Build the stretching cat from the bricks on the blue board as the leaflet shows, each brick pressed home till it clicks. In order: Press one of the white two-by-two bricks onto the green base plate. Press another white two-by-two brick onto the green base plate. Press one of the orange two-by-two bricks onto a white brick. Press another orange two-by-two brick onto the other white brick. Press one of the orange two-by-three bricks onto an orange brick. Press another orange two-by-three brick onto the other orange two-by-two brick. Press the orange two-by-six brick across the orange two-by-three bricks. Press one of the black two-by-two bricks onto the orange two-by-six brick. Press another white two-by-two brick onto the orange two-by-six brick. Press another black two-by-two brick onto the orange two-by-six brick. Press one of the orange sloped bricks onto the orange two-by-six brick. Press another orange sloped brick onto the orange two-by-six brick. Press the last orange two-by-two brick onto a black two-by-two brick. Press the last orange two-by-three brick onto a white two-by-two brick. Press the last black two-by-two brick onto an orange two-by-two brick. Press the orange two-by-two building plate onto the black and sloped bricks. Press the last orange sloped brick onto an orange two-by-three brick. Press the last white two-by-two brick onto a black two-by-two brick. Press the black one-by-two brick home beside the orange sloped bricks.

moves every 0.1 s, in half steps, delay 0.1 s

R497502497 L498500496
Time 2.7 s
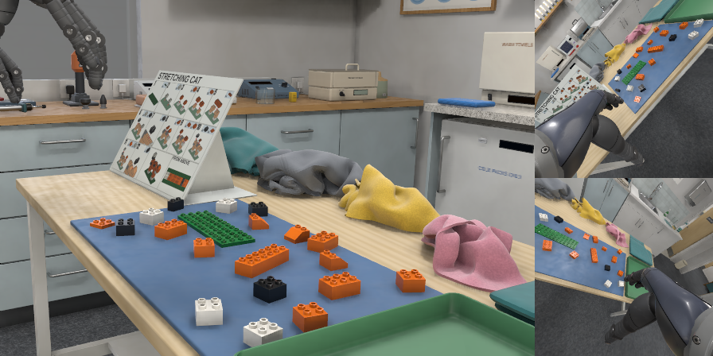C513 R442511416500600500597500525096t515488623i521606624m504606625r487607622l472604602e371521399 L384524503500600500403500475096t515512623i521394624m504394625r487393622l472396602e328542482

R498502496 B501499502
B505498504
B512497506
B519496508
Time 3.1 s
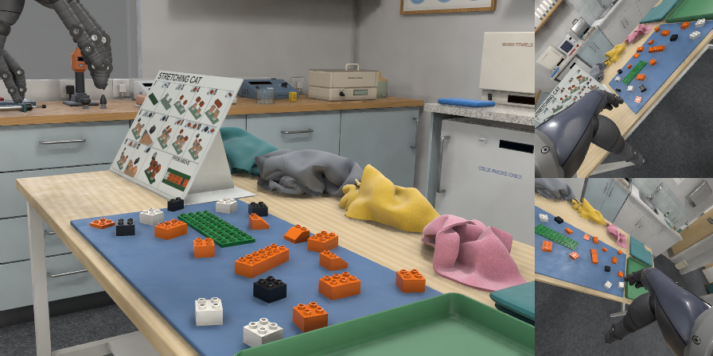C513 R444511417500600500597500526096t515488623i521606624m504606625r487607622l472604602e372521399 L386524504500600500403500474096t515512623i521394624m504394625r487393622l472396602e329542483

B527495510
B534495512
B539494514
B543493516
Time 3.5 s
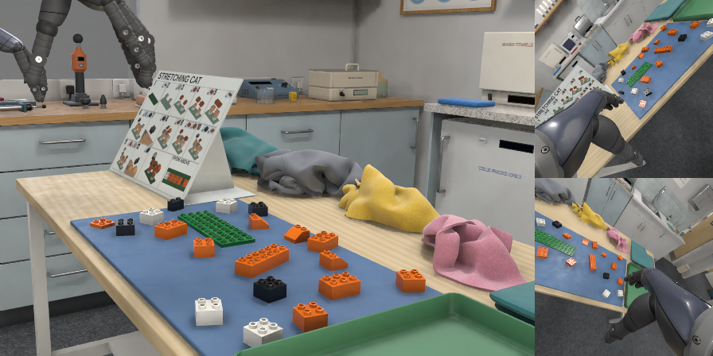C513 R457511423500600500596500529096t515488623i521606624m504606625r487607622l472604602e384521402 L395524508500600500404500471096t515512623i521394624m504394625r487393622l472396602e338541484

B547492518
B550491519
B552491521
B553491522
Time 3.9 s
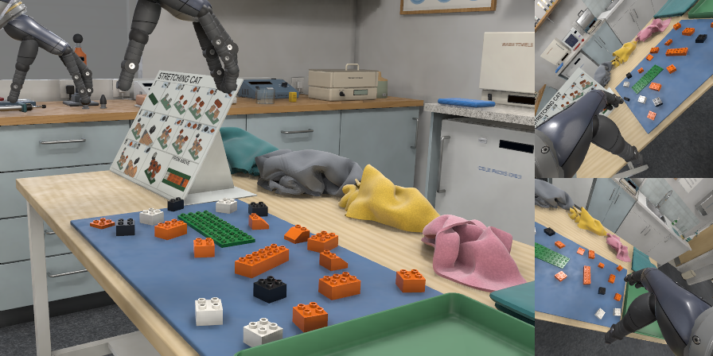C513 R479512433499600500594501534096t515488623i521606624m504606625r487607622l472604602e404521410 L413525515499600500406499465096t515512623i521394624m504394625r487393622l472396602e354542489

B554491522
B555491522
L502502495 B554491521
B552491520
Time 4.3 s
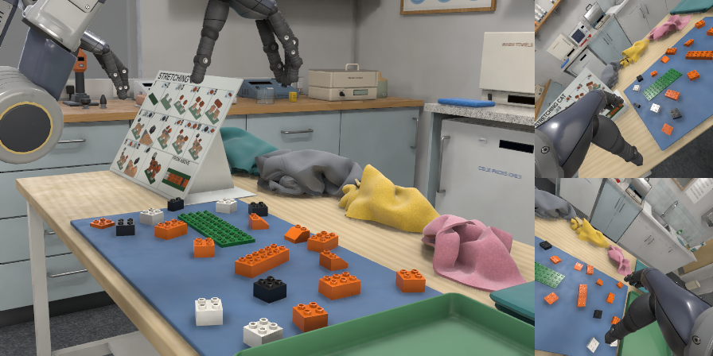C513 R499511450500600500591500541096t515488623i521606624m504606625r487607622l472604602e427521420 L427524526500600500409500459096t515512623i521394624m504394625r487393622l472396602e372542496

B549491519
B546492518
B542493517
B536493515
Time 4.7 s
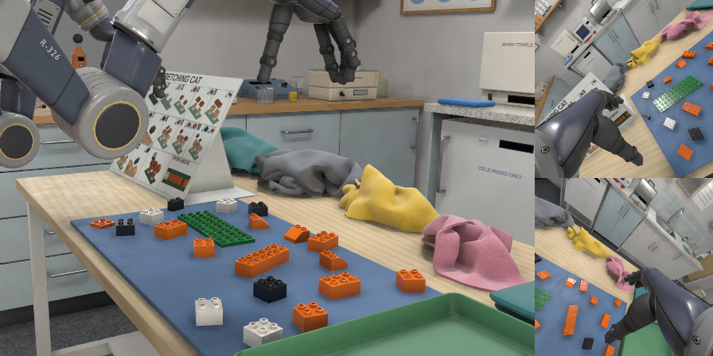C513 R518511464500600500589500546096t515488623i521606624m504606625r487607622l472604602e448521431 L442524536501600500411501454096t515512623i521394624m504394625r487393622l472396602e389542502

B530494513
B524495510
B519496507
B514497505
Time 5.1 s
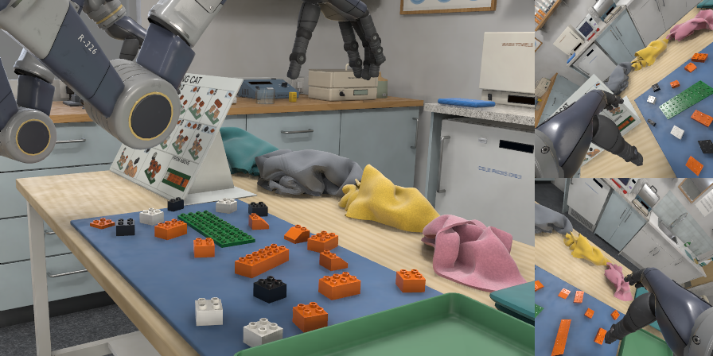C513 R526510470500600500587499549096t515488623i521606624m504606625r487607622l472604602e463520438 L447523540500600500413500451096t515512623i521394624m504394625r487393622l472396602e400541508

B508499503
hold
hold
hold
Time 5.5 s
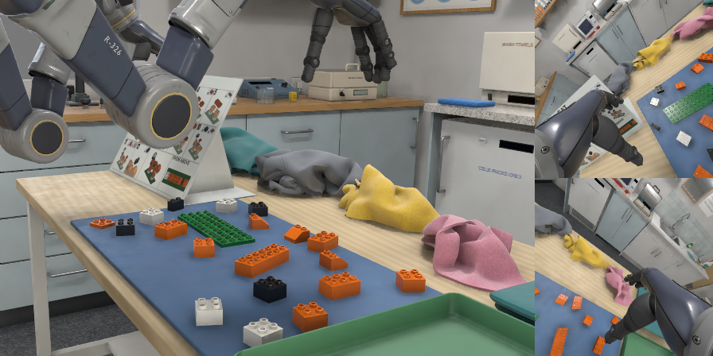C513 R531511475500600500587500550096t515488623i521606624m504606625r487607622l472604602e467520440 L452525544500600500413500450096t515512623i521394624m504394625r487393622l472396602e403541509

hold
hold
hold
hold
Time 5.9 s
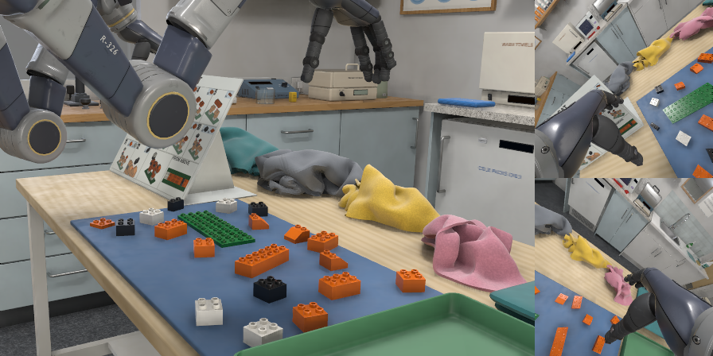C513 R531511475500600500587500550096t515488623i521606624m504606625r487607622l472604602e467520440 L452525544500600500413500450096t515512623i521394624m504394625r487393622l472396602e403541509

hold
hold
hold
R501506497 L501504497
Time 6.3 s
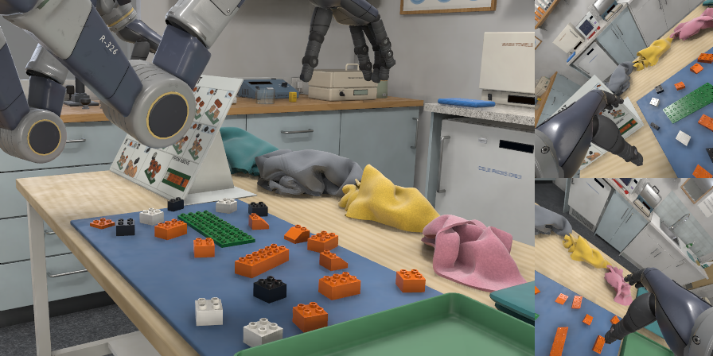C513 R531511475500600500587500550096t515488623i521606624m504606625r487607622l472604602e467520440 L451524544500600500413500450096t515512623i521394624m504394625r487393622l472396602e403541509

R499518498e502518499 L499518498e500518500
R499532498e503534501 L499534498e501536502
R499544498e500544500 L499544498e499544498
R499548498e497546497 L499548498e495544494
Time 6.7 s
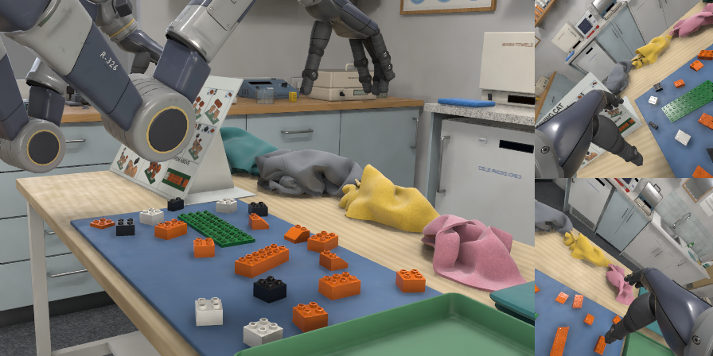C513 R531517475500600500587500550096t515488623i521606624m504606625r487607622l472604602e467524440 L452530544500600500413500450096t515512623i521394624m504394625r487393622l472396602e403545509

R498542496e499542498 L498544496e498542496
R498540496e500540500 L497540497e500540500
R499538498e500540500 L499536498e501540502
R499538498e500538500 L499536498e503538501
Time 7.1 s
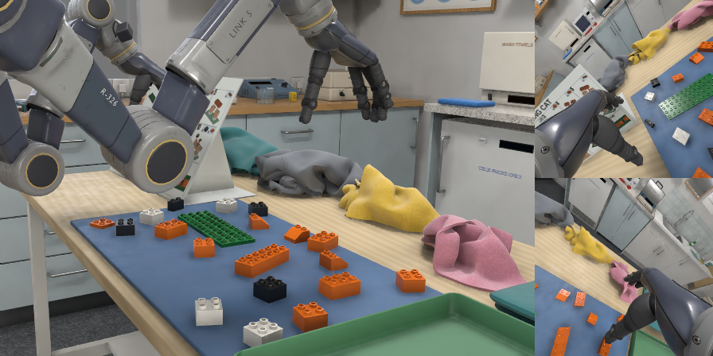C513 R531527475500600500587500550096t515488623i521606624m504606625r487607622l472604602e466534440 L452541544500600500413500450096t515512623i521394624m504394625r487393622l472396602e402555508

R499534498e503536501 L499534498e503536503
R499524498e506530504 L499524498e509532511
hold
R498500496
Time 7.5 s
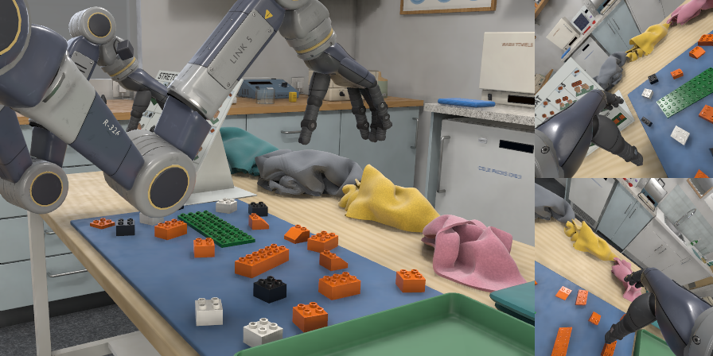C513 R531533475500600500587500550096t515488623i521606624m504606625r487607622l472604602e467542440 L452547544500600500413500450096t515512623i521394624m504394625r487393622l472396602e403563509

hold
hold
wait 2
Lr500502501
Li501500500m501500500r500525500l501510505
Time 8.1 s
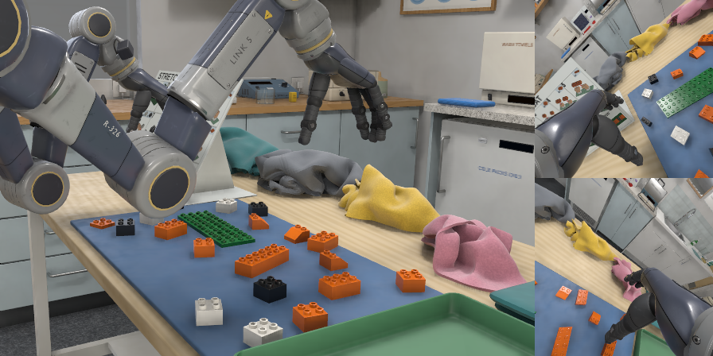C513 R531534475500600500587500550096t515488623i521606624m504606625r487607622l472604602e467542440 L452547544500600500413500450096t515512623i521394624m504394625r487393622l472396602e403563509

Li502500500m502500500r501555484l504540505
Li502500500r502558458l507562483
Lr502535448l506550456
Lr501511464l503521457
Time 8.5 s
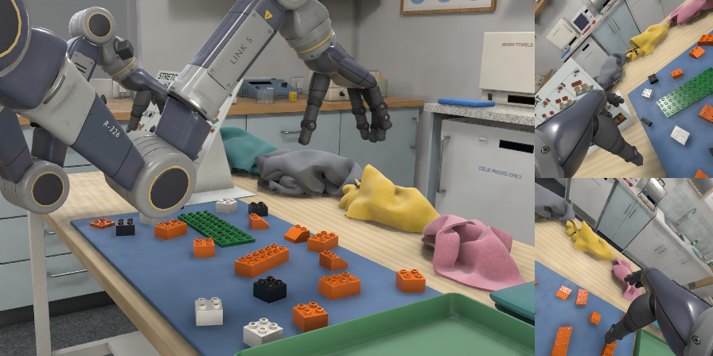C513 R531534475500600500587500550096t515488623i521606624m504606625r487607622l472604602e467542440 L452547544500600500413500450096t515512623i523395624m506394625r489449603l476440605e403563509

Lr501501485l500501478
Ll500499495
Ll501500498
Rr500498500 Ll501500498
Ri501500500m501500500r500475500l501490505
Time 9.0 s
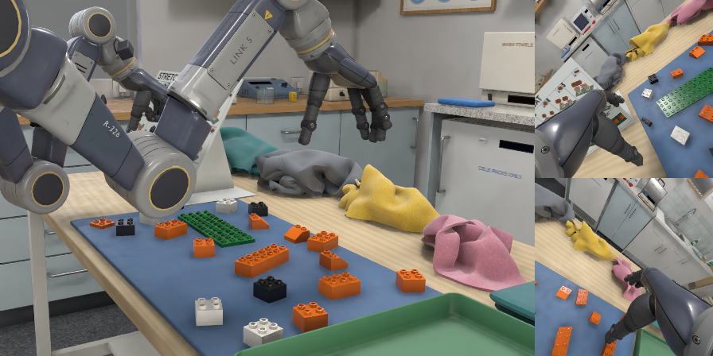C513 R531534475500600500587500550096t515488623i521606624m504606625r487607622l472604602e467542440 L452547544500600500413500450096t515512623i523394624m506394625r490460567l479462563e403563509

Ri502500500m502500500r501445484l504460505 Ll500500498
Ri502500500r502442458l507438483
Rr502465448l506450456
Rr501489468l503479457
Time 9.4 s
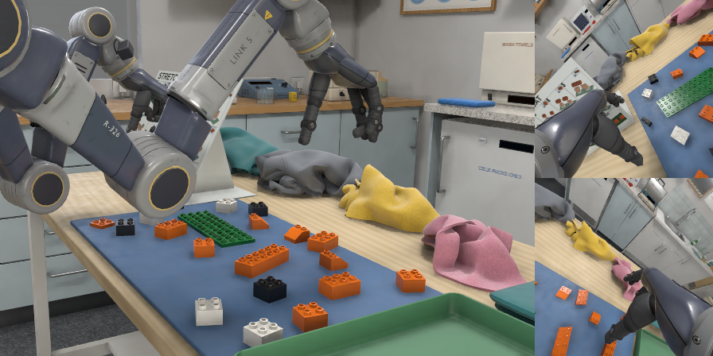C513 R531534475500600500587500550096t515488623i523605624m506606625r489550603l476560605e467542440 L452547544500600500413500450096t515512623i523394624m506394625r490460566l479461560e403563509

Rl500499478
Rr501500498l500501495
R498500496t500504501i500497501m500496500r500501496l500501496 L498500496t500496501i500503501m500504500
R495506485t500506502i500494502m500497501r500501496 L499504492500496500500t500494502i500506502m500503501r500500499l500499499
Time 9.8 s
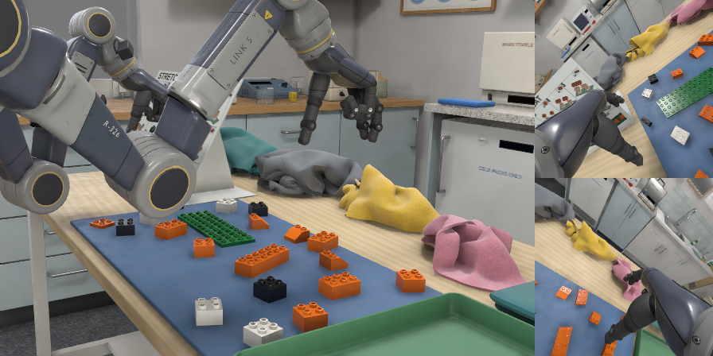C513 R531534475500600500587500550096t515488623i523606624m506606625r490539570l479539563e467542440 L452547544500600500413500450096t515512623i523394624m506394625r490460566l479461560e403563509

R491514471500502500500t500503501i500493501m500497500 L499510487500492500500t500497501i500507501m500503500
R487520456500504500500t500504500m500496500 L499516483500490500500t500496500m500504500
R482524445500504500500t500504500i501497499m500492499 L499522478500488500500t500496500i501503499m500508499
R480530437500504500500t500504500i501497500m500496500 L497526475502484499500t500496500i501503500m500504500r500500501l500500501
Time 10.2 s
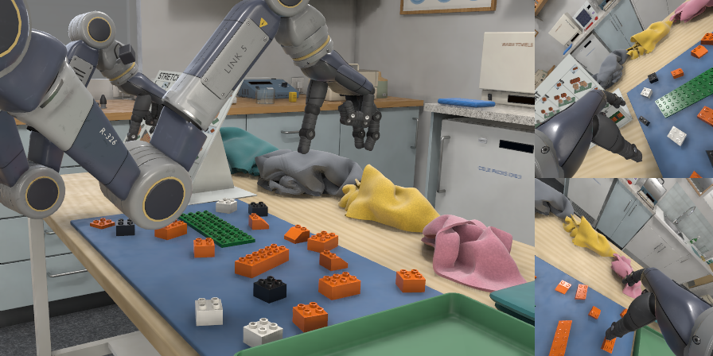C513 R529537469500600500587500549091t515493625i523598626m506602626r490540566l478539560e465546437 L452549542500600500416500445091t515507625i523402626m506398626r490460566l479461559e402565506

R482534431500504500500t500504500i500496500m500495500 L496526471502482499500t500496500i500504500m500505500
R486536430500504500500t500505500i500495500m501495500 L498526470500482500500t500495500i500505500m500505500
R489536431500506500500t500509500i500492500m501490500 L497528473500482500500t500491500i500508500m500510500
R484534430501506502500t500504500i500496500m500495500 L497528473500482500500t500496500i500504500m500505500
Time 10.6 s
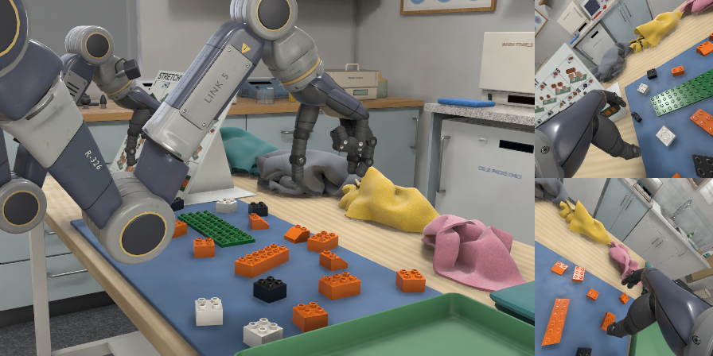C513 R526543457500600500589500546081t515498625i524594626m506595625r490540566l478539560e461555429 L451555537500600500423500436081t515502625i524406626m506405625r490460566l479461560e397569498

R480534430500504500500t500507500i500496500m500495500 L498528472500482500500t500493500i500504500m500505500
R483536429500504500500t500504500i500496500m500495500 L499528474500482500500t500496500i500504500m501505500
R484534426498504501500i500496500m500495500 L499528474500484500500t500496500i500504500
R482532427498504501500t500504500i500496500m500495500 L499528474500484500500t500496500i500504500m500505500
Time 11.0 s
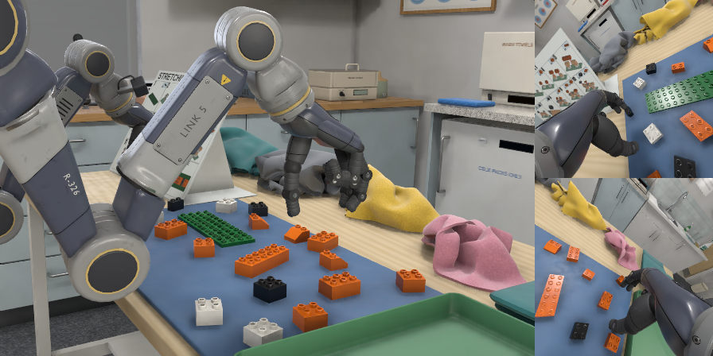C513 R522552439501600501590499543064t515507625i524586626m506586625r490540566l478539560e456563420 L451562530500600500434500425064t515493625i524414626m506414625r490460566l479461560e390571491

R480530432500506500500i500496500m500496500 L498526477502484499500i500504500m500504500
R485526443t500504500i500496500 L497520479502486499500t500496500i500504500
R490522454500502500500t500502500i500499500 L496516482500488500500t500497500i500502500m500502500r500500499l500500499
R492516467500502500500t500509499i500496499m500495499r500500498l500500498 L498514486500492500500t500490499i500505499m500505499r500500497l500500498
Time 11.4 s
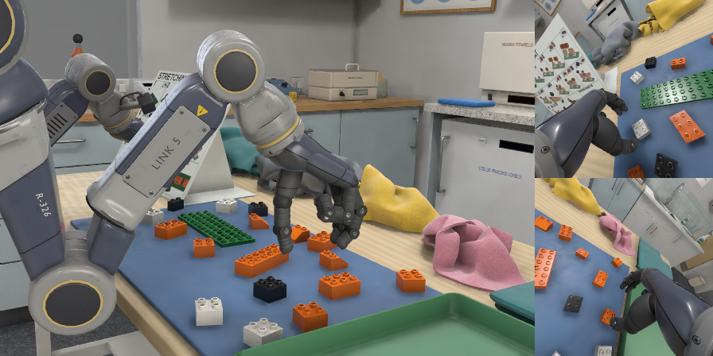C513 R519559424501600500592499539055t515511625i524581626m506581625r490540566l478539560e449568411 L451568525501600501443501418055t515489625i524419626m506419625r490460566l479461560e385573485

R492510477t500502500i500498500m500498500r500500499l501500500 L500510489500494500500t500498500i500502500m500501500r500500499l501500500
R495504489t500499500i500501500m500501500r500500501 Lt500502500i500499500m500499500r500500501
Ri500502500r500500501 Ll500500501
Ri500501500
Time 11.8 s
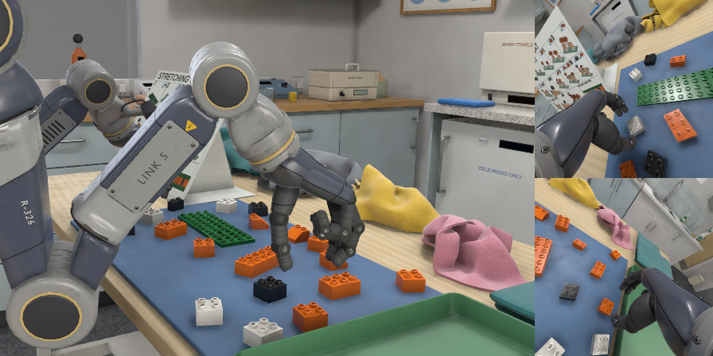C513 R518561419501600500592499539049t515515624i524579625m506578625r490540566l479539559e447570407 L451570523500600501448501415048t515485624i524421625m506421625r490460565l479461559e383573484

Lm500499500
L497498499
hold
hold
R497498499
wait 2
L499500498
L499504498
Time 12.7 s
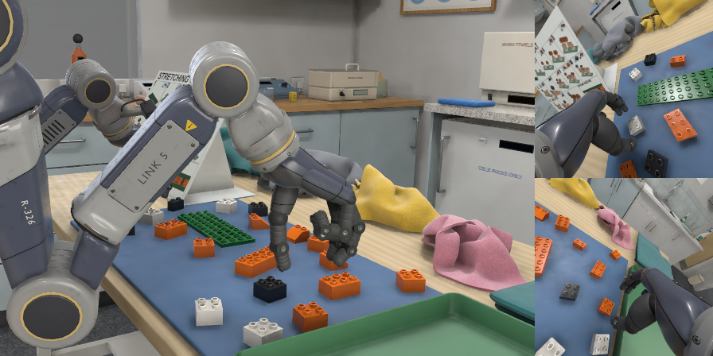C513 R518561419500600500592499539052t515513624i524580625m506580625r490540566l479539560e447570407 L451570523500600501448501415052t515487624i524420625m507420625r490460566l478461560e383573484

L500510500
L500514500
L500518500
L502520499
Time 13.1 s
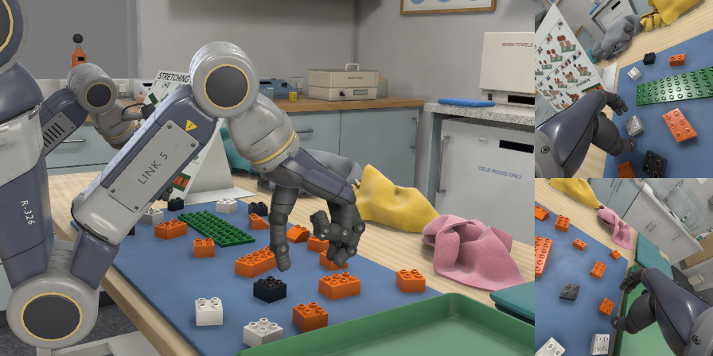C513 R518561419500600500592499539052t515513624i524580625m506580625r490540566l479539560e447569407 L451572523500600501448501415052t515487624i524420625m507420625r490460566l478461560e382573483

L502522499
L500520500498500501500
L500518500
L502512499
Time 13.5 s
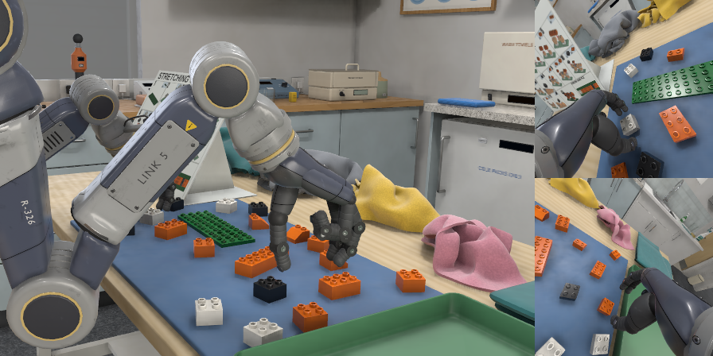C513 R518561419500600500592499539052t515513624i524580625m506580625r490540566l479539560e447569407 L452576523500600500448500415052t515487624i524420625m507420625r490460566l479461560e379573481

L501506497
L499502498
hold
hold
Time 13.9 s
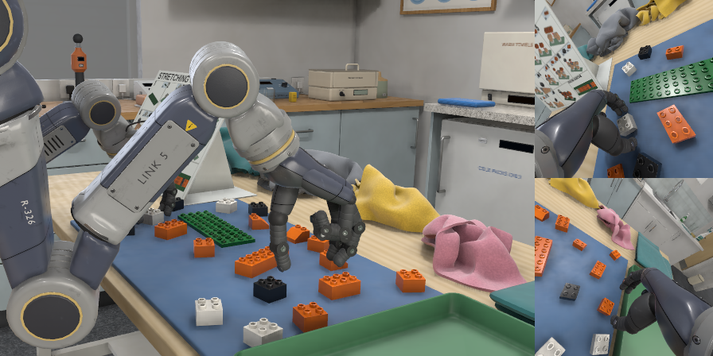C513 R518561419500600500592499539052t515513624i524580625m506580625r490540566l479539560e447569407 L452579523500600500448500415052t515487624i524420625m507420625r490460566l479461560e378573481

Lt500495500i500504500m500504500
Lt500488500i500512500m500512500
Lt500488500i500512500m500512500
Lt500489500i500511500m500511500
Lt500497500i500505500m500505500
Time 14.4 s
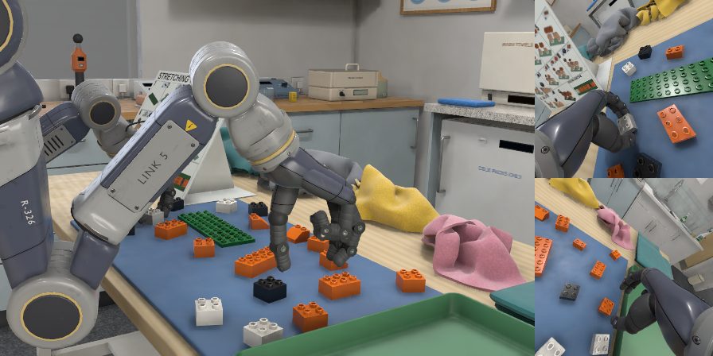C513 R518561419500600500592499539052t515513624i524580625m506580625r490540566l479539560e447569407 L452579523500600500448500415037t515479625i524428625m507428625r490460566l479461560e378573481

Lt500496500i500504500m500504500
Lt500494499i499504499m500504499
Lt501482495i499510497m499509497r500500498l501500498
Lt502476492i498513496m499512495r500500497
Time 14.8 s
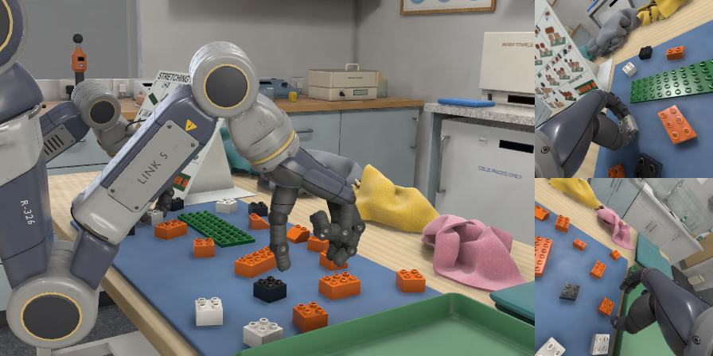C513 R518561419501600500592499539052t515513624i524580625m506580625r490540566l479539560e447569407 L452578523500600500448500415025t515474625i524434626m507434626r490460566l478461560e378573481

Lt501481494i499510497m499509496r500500497l501500497
Lt501485496i499508498m500508497r500500497
Lt501487497i499507499m500507498r500500497l501500498
Lt501489497m500506499r500500497l500500498
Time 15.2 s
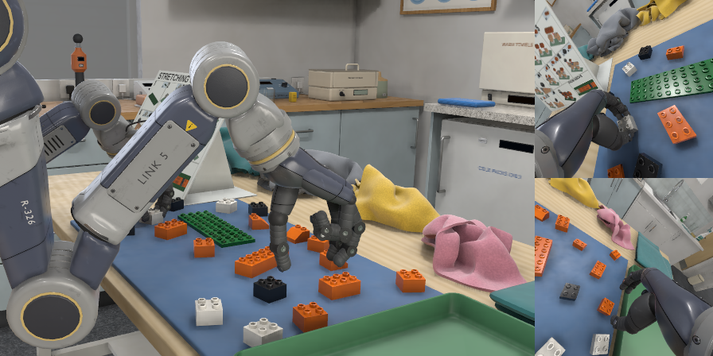C513 R518561419500600500592499539052t515513624i524580625m506580625r490540566l479539560e447570407 L452579523500600500448500415021t515471624i524436625m506435625r491460563l479461557e378573481

Lt500491498i499505499m500505499r499500497l500500498
Lt500493498i500505499r499500497l500499498
Lt500494499i500502499m500503499r500499498l501499498
Lt500495499m500502499r500498500l501499499
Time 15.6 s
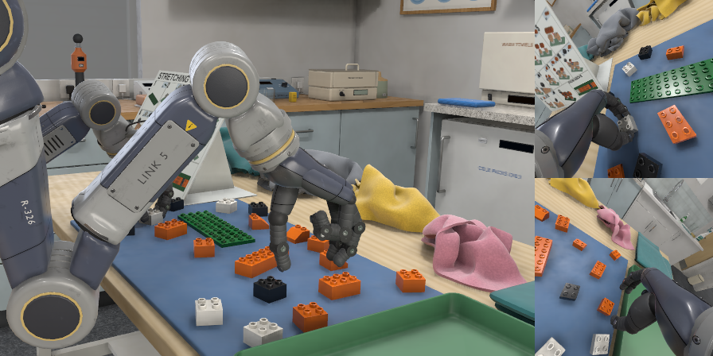C513 R518561419500600500592499539052t515513624i524580625m506580625r490540566l479539560e447570407 L452579523500600500448500415022t515473625i523436626m506436625r490460559l478460554e378573481

Li500501499r500498502l501500501
Li500504499m500504499r499499503l500501502
Lt501487497i499508499m499507498
Lt502479494i498512497m499511496r500500499l501500500
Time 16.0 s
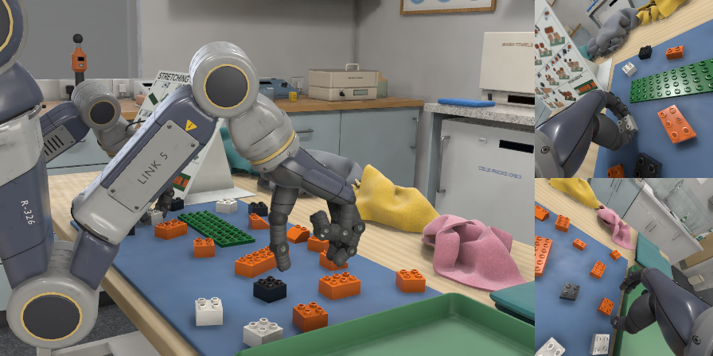C513 R518561419500600500592499539052t515513624i524580625m506580625r490540566l479539560e447569407 L452579523500600500448500415024t515473625i524435625m507435625r490459560l478460554e378573481

Lt502475492i498513496m499512496r500499497l501499498
hold
Lr500499497l500499498
Lm500512495l500499498
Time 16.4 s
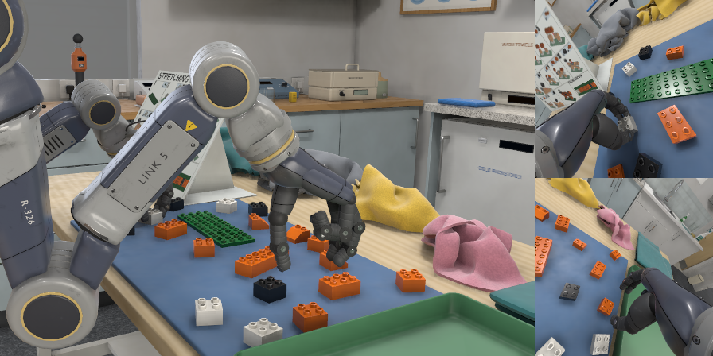C513 R518561419500600500592499539052t515513624i524580625m506580625r490540566l479539560e447570407 L452579523500600500448500415020t515472625i524437625m506436625r490458558l478459553e378573481

hold
hold
Lr499499499
Lt503476492i498512496
L498486501
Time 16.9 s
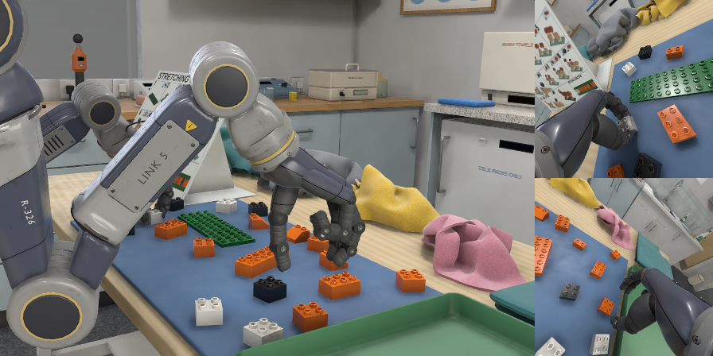C513 R518561419500600500592499539052t515513624i524580625m506580625r490540566l479539560e447570407 L452579523500600500448500415020t515472625i524437625m507436625r490457556l477459551e378573481

L501472502
L513466501502504499500
L525466497502512499500
L534478498502522499500
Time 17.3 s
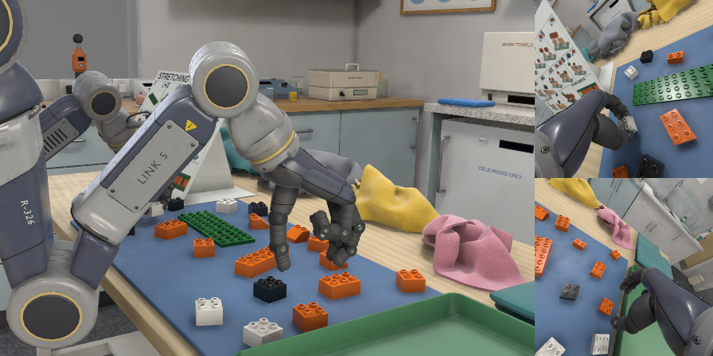C513 R518561419501600500592499539052t515513624i524580625m506580625r490540566l479540560e447570407 L454574523500600500446500416020t515471624i524437625m507437625r489456556l478458551e382573483

L540490497501528497500
L548496498501532497500
L555498500503532497500
L553500500503532497500
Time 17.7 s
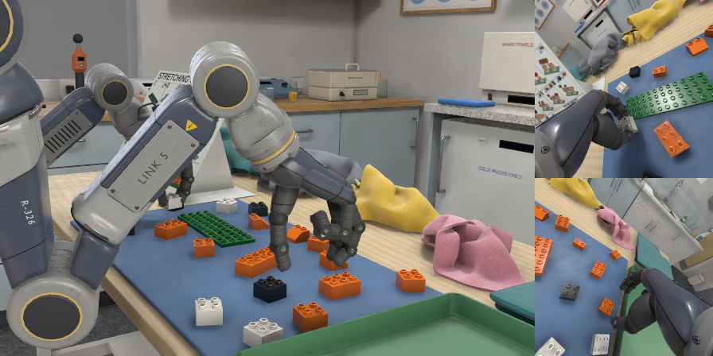C513 R518561419501600500592499539052t515513624i524580625m506580625r490540566l479540560e447570407 L463571523501600501430501428020t515471624i524437625m507437625r489456556l478458551e388572488

L548500498502530495500
L537502499500524496500
L526506499501518497500
L517512499501510497500
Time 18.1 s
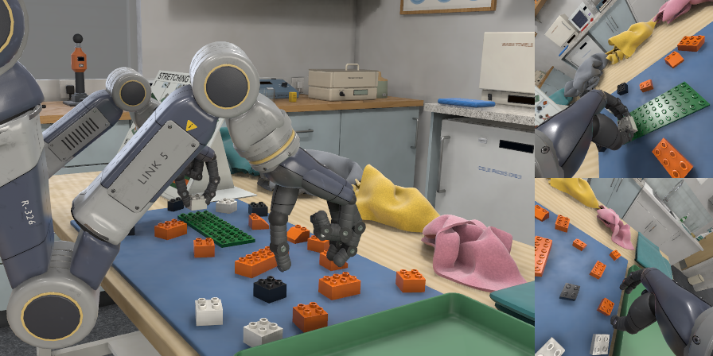C513 R518561419500600500592499539052t515513624i524580625m506580625r490540566l479540560e447570407 L473571523503600502417504444020t515471624i524437625m507437625r489456556l478458551e393571491

L511516500
L504512498
hold
hold
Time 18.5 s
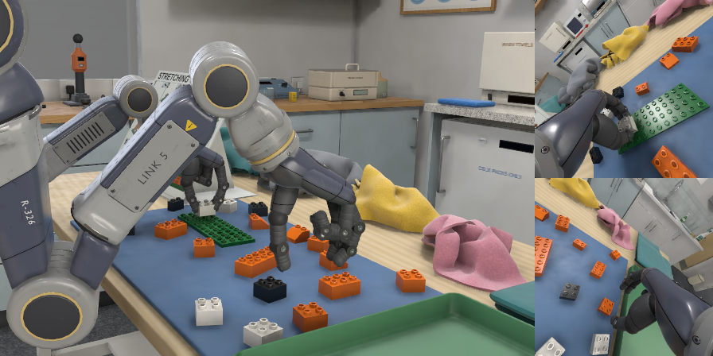C513 R518561419500600500592499539052t515513624i524580625m506580625r490540566l479540560e447570407 L477574523504600502414505449020t515471624i524437625m507437625r489456556l478458551e393571491

hold
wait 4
L496500502
L496502502501500502500
L496504502
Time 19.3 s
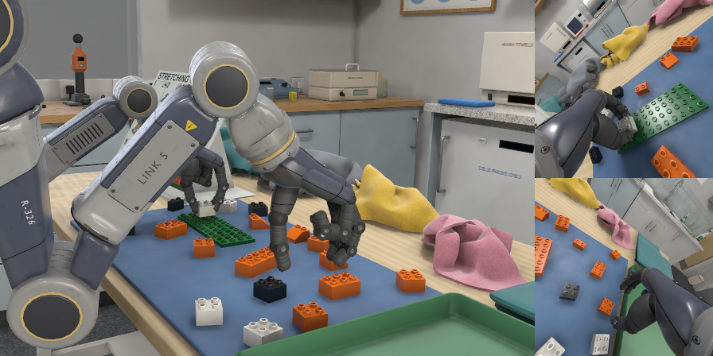C513 R518561419500600500592499539052t515513624i524580625m506580625r490540566l479540560e447570407 L477575523504600502414505449020t515471624i524437625m507437625r489456556l478458551e392571491

L496504502
L496502500502498499500
hold
L499498498500500500500
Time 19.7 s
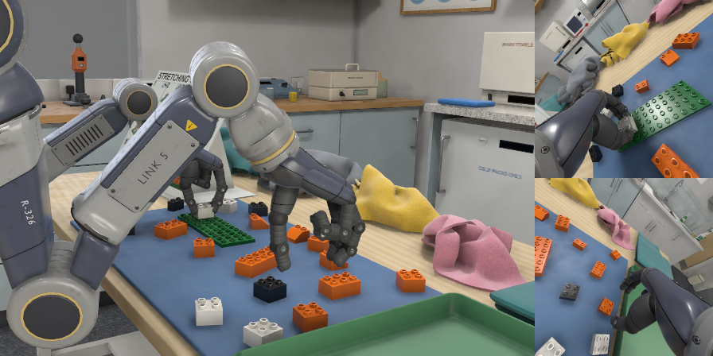C513 R518561419500600500592499539052t515513624i524580625m506580625r490540566l479540560e447570407 L476576524504600503414504449020t515471624i524437625m507437625r489456556l478458551e392571491

hold
hold
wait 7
L499500498
L499502498
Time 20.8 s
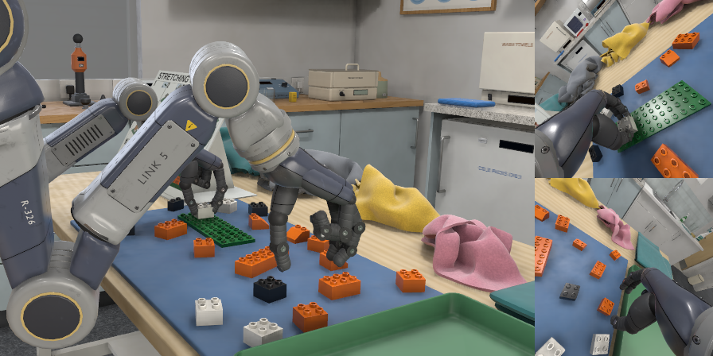C513 R518561419500600500592499539052t515513624i524580625m506580625r490540566l479540560e447570407 L476576523504600503414505449020t515471624i524437625m507437625r489456556l478458551e392571491

hold
L498504501
L498504501
L497504499
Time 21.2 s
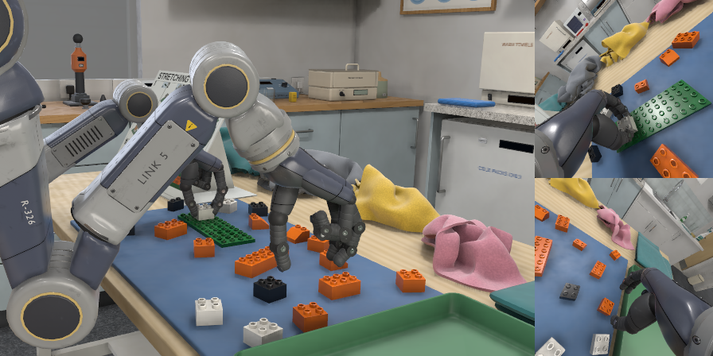C513 R518561419500600500592499539052t515513624i524580625m506580625r490540566l479540560e447570407 L477576523504600503414505449020t515472624i524437625m507437625r490456556l477458551e392571490

L497504499
L497504499
hold
hold
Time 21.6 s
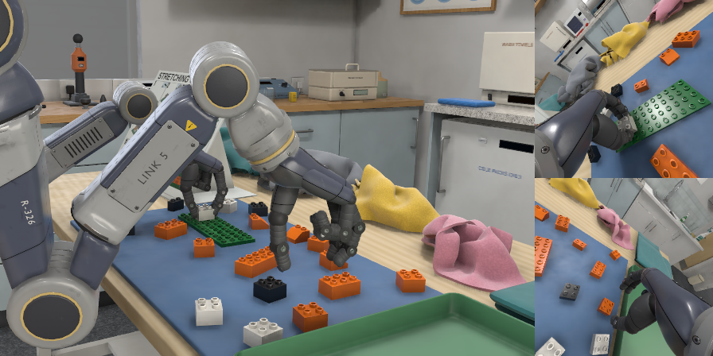C513 R518561419500600500592499539052t515513624i524580625m506580625r490540566l479539560e447569407 L477577524504600503414505449020t515472624i523437625m507437625r490456556l477459551e391571490

L497504499
L497508499
L497510499
L497512499
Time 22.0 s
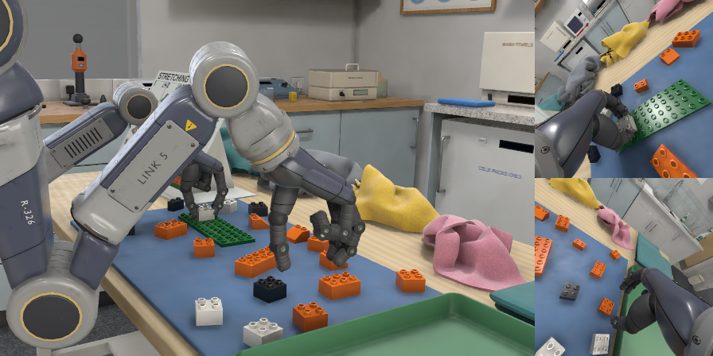C513 R518561419501600500592499539052t515513624i524580625m506580625r490540566l479539560e447569407 L477577524504600503414505449020t515472624i523437625m507437625r490456556l477459551e391571490

hold
L497512499
hold
L497512499
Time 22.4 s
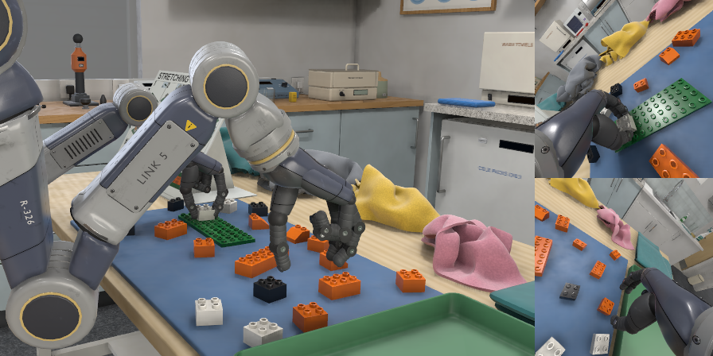C513 R518561419500600500592499539052t515513624i524580625m506580625r490540566l479539560e447569407 L477578524504600503414505449019t514471624i524437625m507436625r490456556l477459551e391572490

hold
L497512499
hold
hold
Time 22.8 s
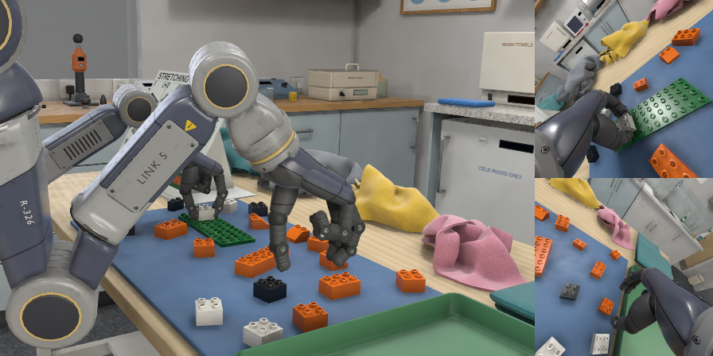C513 R518561419501600500592499539052t515513624i524580625m506580625r490540566l479539560e447569407 L476578524504600503414505449019t514471624i523437625m507437625r490456556l477459551e390572490

L500500500500500500500t502488497i499506499m499506498r500501502l501501502
Lt501500500i500499500m500499500r500502504l501501504
Lt501504500i500495500m500495500r500501505l501501504
R497498499500502500500 Lt502509500i500488500m500490500r500501505l501501504
